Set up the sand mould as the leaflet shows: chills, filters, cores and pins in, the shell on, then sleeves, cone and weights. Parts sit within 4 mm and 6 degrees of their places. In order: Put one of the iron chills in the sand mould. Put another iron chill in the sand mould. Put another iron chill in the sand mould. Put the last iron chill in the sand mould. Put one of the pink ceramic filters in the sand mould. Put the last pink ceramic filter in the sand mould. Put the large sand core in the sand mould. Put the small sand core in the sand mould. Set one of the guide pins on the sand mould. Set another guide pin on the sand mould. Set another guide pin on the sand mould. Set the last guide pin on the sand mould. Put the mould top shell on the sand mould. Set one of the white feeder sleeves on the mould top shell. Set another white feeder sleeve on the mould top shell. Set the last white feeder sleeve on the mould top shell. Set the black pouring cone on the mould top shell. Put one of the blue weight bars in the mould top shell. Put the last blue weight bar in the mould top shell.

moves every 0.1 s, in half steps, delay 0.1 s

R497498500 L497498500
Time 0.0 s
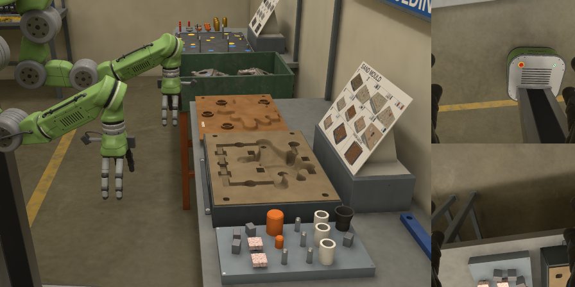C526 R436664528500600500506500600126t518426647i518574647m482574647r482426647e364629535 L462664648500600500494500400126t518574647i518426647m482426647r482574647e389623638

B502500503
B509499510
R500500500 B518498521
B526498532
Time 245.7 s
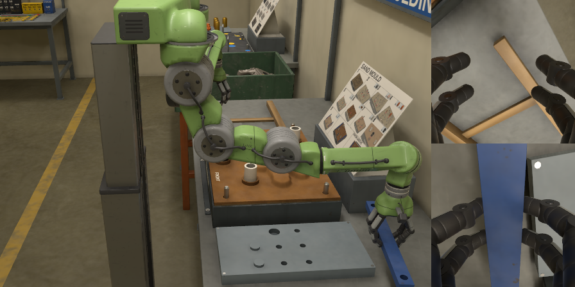C526 R619699513501600500400501508029t519478646i518523646m482523646r482478646e542634517 L500677721500600500415500553063t518539646i518460646m482461646r482539647e484637649

R414458525500536503500
R421462524501538501500
R423472526501540501500
R425474528500540503500
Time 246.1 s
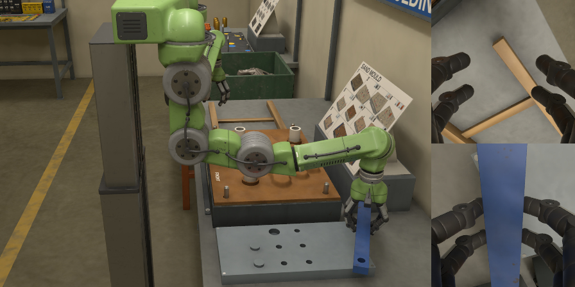C526 R601693519502600500407501537029t519478646i518523646m482523646r482478646e523640519 L500677721500600500415500553063t518539646i518460646m482461646r482539647e484637649

R425474531500538503500
R425472534500538503500
R425472537501538501500
R428472543501538501500
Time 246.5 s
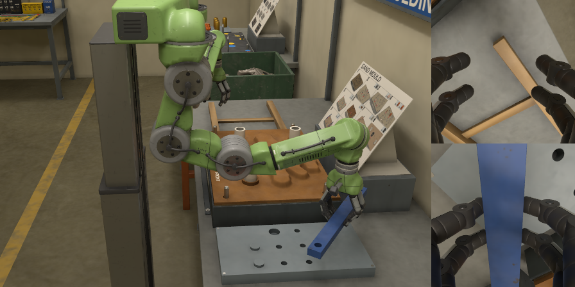C526 R588690525501600500418501558029t519478646i518523646m482523646r482478646e513642521 L500677721500600500415500553063t518539646i518460646m482461646r482539647e484637649

R430472546500538503500
R435472550500538503500
R437472553501538501500
R440472556501540501500
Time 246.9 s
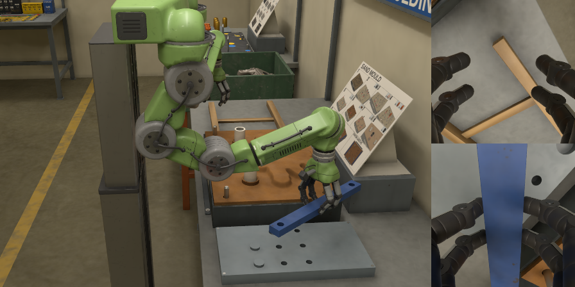C526 R574686535501600499437501578029t519478645i518523646m482523646r482478646e501643522 L500677721500600500415500553063t518539646i518460646m482461646r482539647e484637649

R444474557501540501500
R447474560501538501500
R450474563501538501500
R451472565501538501500e488492505
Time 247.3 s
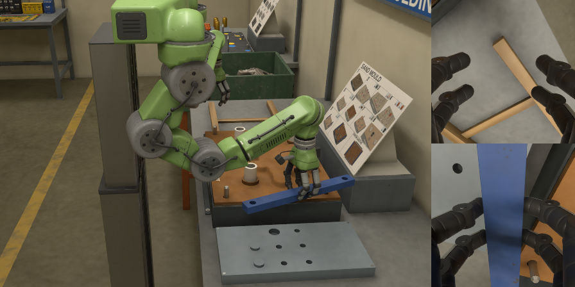C526 R562682549501600499464501593029t519478646i518523646m482523646r482478646e493645523 L500677721500600500415500553063t518539646i518460646m482461646r482539647e484637649

R452474569501538501500e491488505
R454476571501536501500e496488507
R455480569501528501500e500492511
R461488561501518501500e501494510
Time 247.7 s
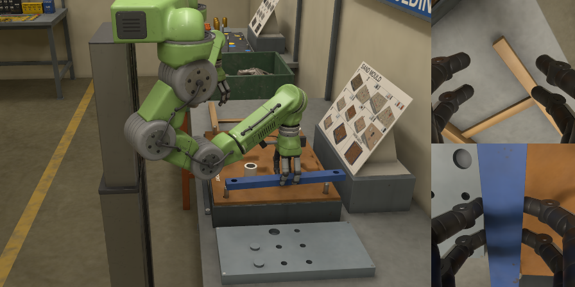C526 R554680562501600499487501599029t519478645i518523646m482523646r482478646e492644524 L500677721500600500415500553063t518539646i518460646m482461646r482539647e484636649

R475504537e497498503
R490516512e493500496
R496512498e492500494
Re496496496
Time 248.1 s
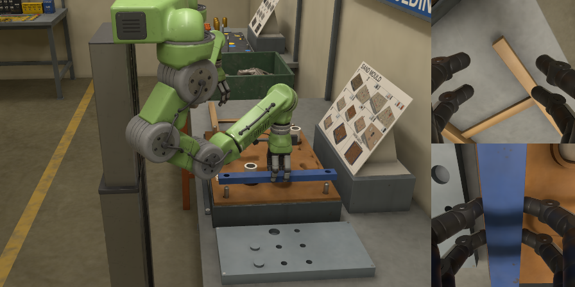C526 R550684569500600499492501600029t519478645i518523646m482523646r482478646e492645525 L500677721500600500415500553063t518539646i518460646m482461646r482539647e484637649

R497488497
hold
hold
R496492496501500499500e495496494
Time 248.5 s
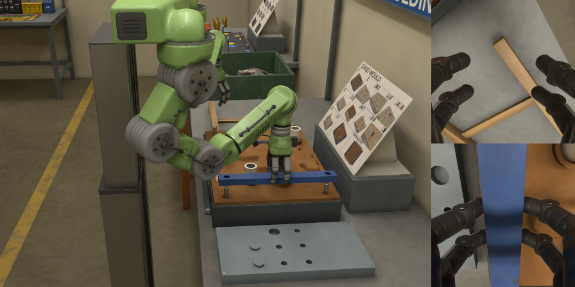C526 R550684569500600499492501600029t519478645i518523646m482523646r482478646e492645525 L500677721500600500415500553063t518539646i518460646m482461646r482539647e484637649

R496496496503500500500e493498496
R496498496e496498496
R497498497e497498497
R496500498e497498497
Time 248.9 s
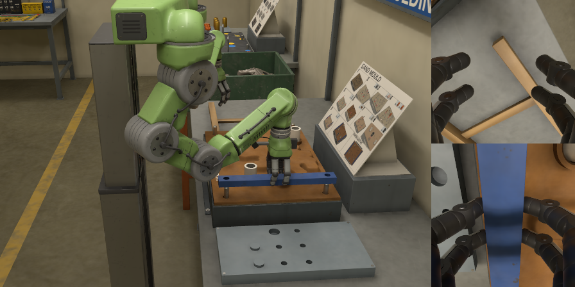C526 R550685569500600501492499600029t519478645i518523646m482523646r482478646e491646524 L500677721500600500415500553063t518539646i518460646m482461646r482539647e484637649

R496500498e497498497
R496500498e496494498
R497500497
R497498497
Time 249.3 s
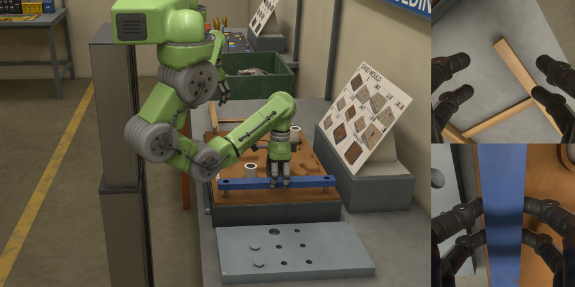C526 R550688569500600500492500600029t519478645i518523646m482523646r482478646e490646524 L500677721500600500415500553063t518539646i518460646m482461646r482539647e484637649

R497498500501500499500
R499498499
R497500497
R496498498
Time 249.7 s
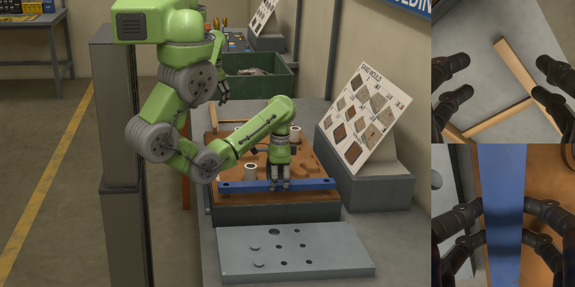C526 R550691568500600501492499600029t519478645i518523646m482523646r482478646e490647524 L500677721500600500415500553063t518539646i518460646m482461646r482539647e484637649

R497498500
R499498499
R499498499
R496500498
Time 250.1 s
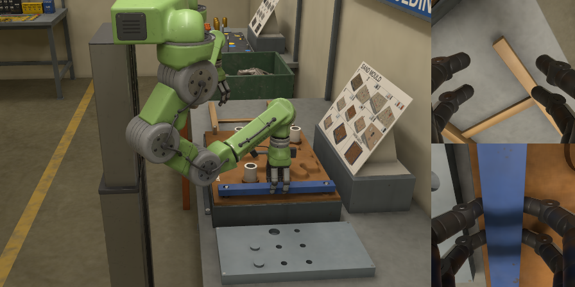C526 R550693569500600501492499600029t519478645i518523646m482523646r482478646e490649523 L500677721500600500415500553063t518539646i518460646m482461646r482539647e484637649

R496498498
R497498497
R497500497
R497500497
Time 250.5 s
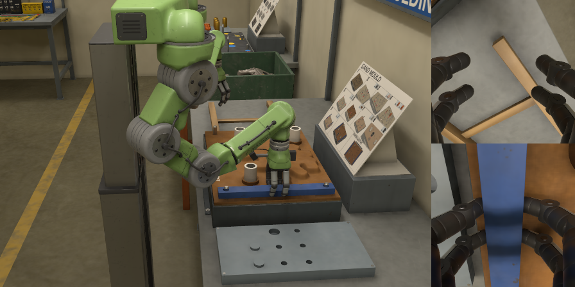C526 R550696569500600501492499600029t519478645i518523646m482523646r482478646e489650523 L500677721500600500415500553063t518539646i518460646m482461646r482539647e484637649

hold
R497486497
hold
hold
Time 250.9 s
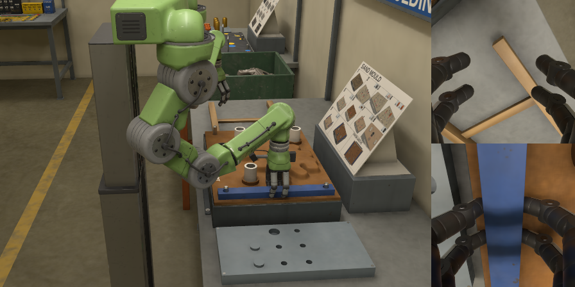C526 R550696568500600501492499600029t519478645i518523646m482523646r482478646e489651523 L500677721500600500415500553063t518539646i518460646m482461646r482539647e484637649

R497488500
hold
hold
R496500498t500525489i500463482m500464482r500535482
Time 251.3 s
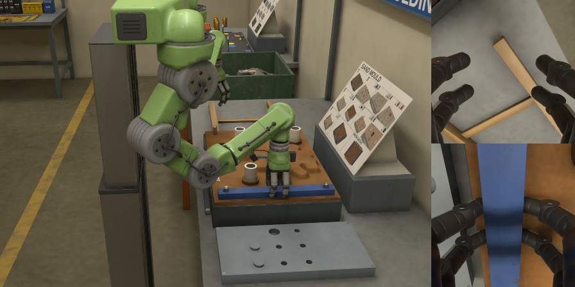C526 R550696569500600501492499600029t519478645i518523646m482523646r482478646e489651523 L500677721500600500415500553063t518539646i518460646m482461646r482539647e484637649

R499502499t500508498i500488497m500488497r500511497
R497502497t500499500i500501500m500501500r500500501
Rt500499500i500501500m500501500r500499500
Rt500499500i500501500m500501500r500499500
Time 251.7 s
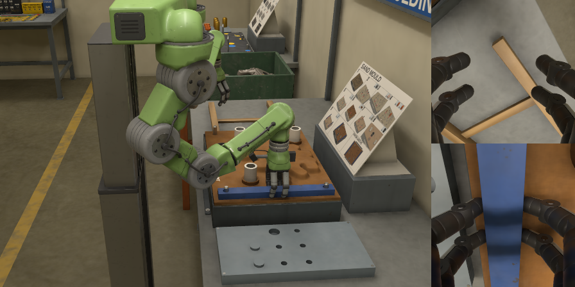C526 R550696569501600501492499600034t519476646i518525647m482525647r482476647e489651523 L499677721500600500415500553063t518539646i518460646m482461646r482539647e484637649

Rt500499500i500501500m500501500r500499500
R497500497i500501500m500501500r500499500
R497474497t500493500i500507500m500507500r500494500
R500444492i500506500m500506500r500494500
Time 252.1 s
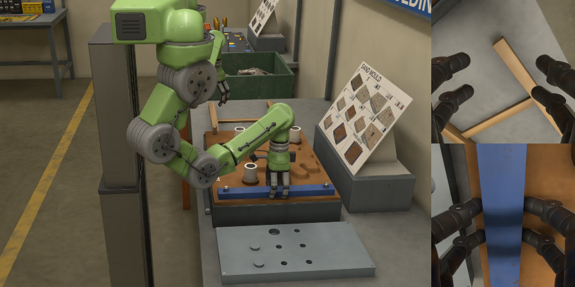C526 R550696569500600501492499600036t519474646i518526647m482526647r482474646e489651523 L500677721500600500415500553063t518539646i518460646m482461646r482539647e484637649

R518452464499498501500r500495500
R542478431
R558502410499498501500
R561512405500496500500
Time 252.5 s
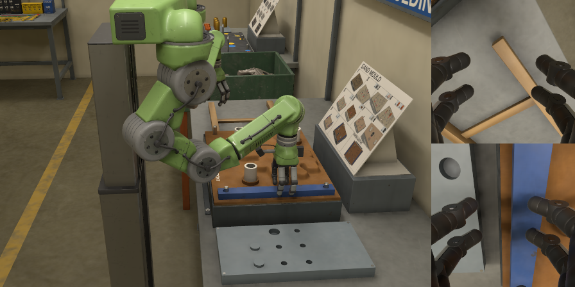C526 R556688559499600501491499600048t519468646i518532647m482532647r482469647e491646523 L499677721500600500415500553063t518539646i518460646m482461646r482539647e484637649

R560518403499494499500
R560518403499494499500
R559520402499494499500
R556520402
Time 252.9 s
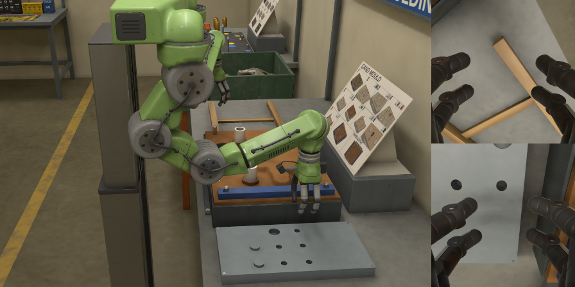C526 R569692540499600501487499599048t519468646i518532647m482532647r482468647e495646522 L500677721500600500415500553063t518539646i518460646m482461646r482539647e484637649

R552518400497496497500e536496489
R549518397497494497500e537496484
R548518396499494499500e540498482
R545520395499496499500e545498478
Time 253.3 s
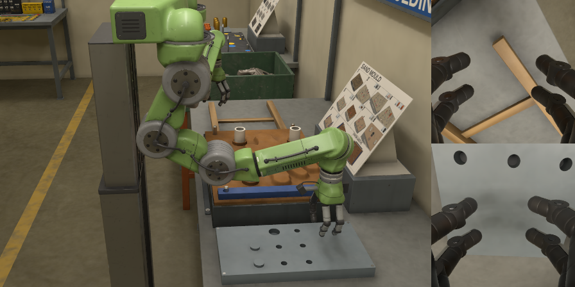C526 R580696519499600501483499599048t519468646i518532647m482532647r482468647e503646520 L500677721500600500415500553063t518539646i518460646m482461646r482539647e484636649

R543518394497496497500
R543518394497494497500
R542518393499494499500
R543518394499494499500
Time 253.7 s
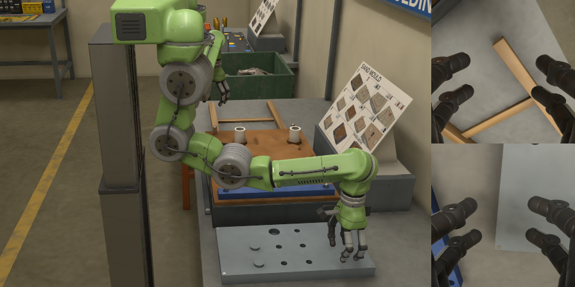C526 R589700497499600501479499598048t519468646i518532647m482532647r482468647e513645514 L500677721500600500415500553063t518539646i518460646m482461646r482539647e484637649

R542520395
R540524400497496497500
R536530415497496497500
R528536433
